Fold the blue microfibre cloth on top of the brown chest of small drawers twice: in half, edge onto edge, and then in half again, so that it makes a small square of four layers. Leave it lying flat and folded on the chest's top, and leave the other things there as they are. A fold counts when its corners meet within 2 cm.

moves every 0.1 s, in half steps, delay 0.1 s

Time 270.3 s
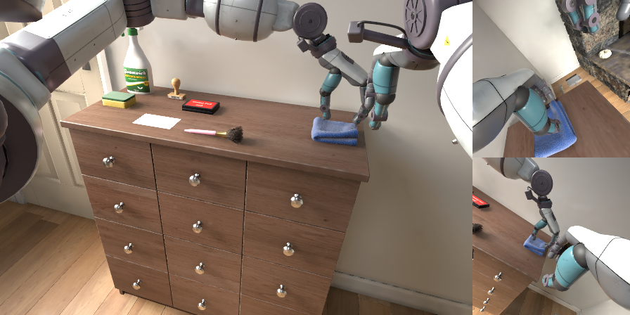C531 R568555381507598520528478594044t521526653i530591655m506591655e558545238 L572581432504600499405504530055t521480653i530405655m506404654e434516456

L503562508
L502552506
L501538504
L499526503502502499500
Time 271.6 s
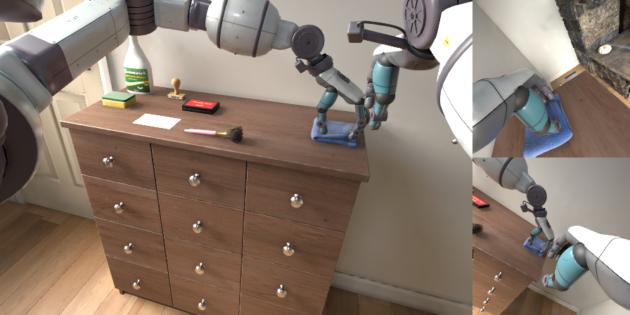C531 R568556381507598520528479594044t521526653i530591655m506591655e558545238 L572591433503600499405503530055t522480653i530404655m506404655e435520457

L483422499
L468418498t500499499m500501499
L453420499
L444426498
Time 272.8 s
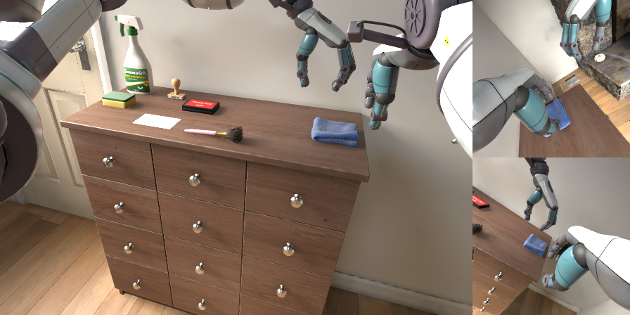C531 R568555381507598520528479594044t521526653i530591655m506591655e558545238 L554557432503600499405503530055t521479653i530404655m506405654e416507458

hold
L500498500
hold
hold
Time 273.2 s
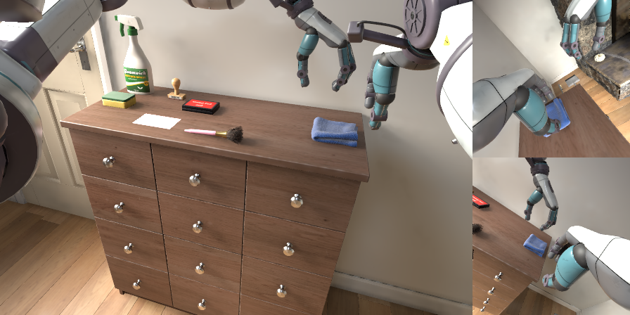C531 R568555381507598520528479594044t521526653i530591655m506591655e558545238 L554557432503600499405503531055t521479653i530404655m506405654e416507458

hold
hold
hold
hold
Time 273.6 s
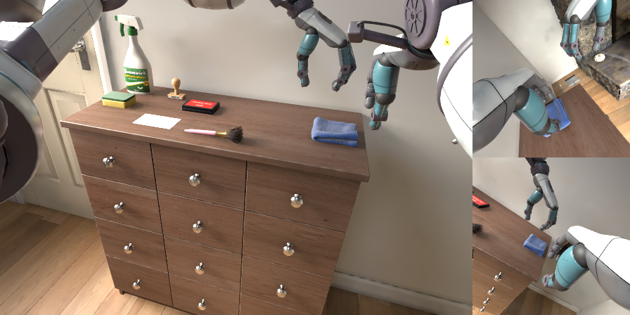C531 R568556381507598520528479594044t521526653i530591655m506591655e558545238 L554557432503600499405503531055t521479653i530404655m506405654e416507458

hold
hold
hold
hold
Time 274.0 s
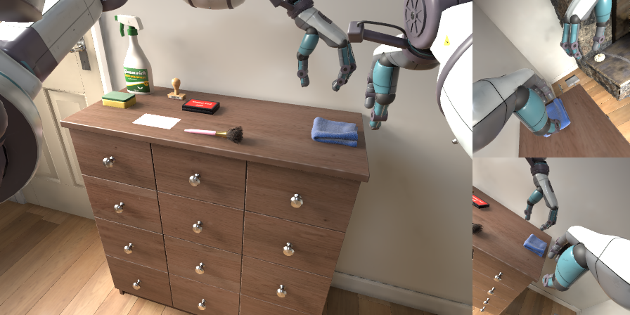C531 R568556381507598520528479594044t521526653i530591655m506591655e558545238 L554557432503600499405503531055t521479653i530404655m506405654e416507458

done
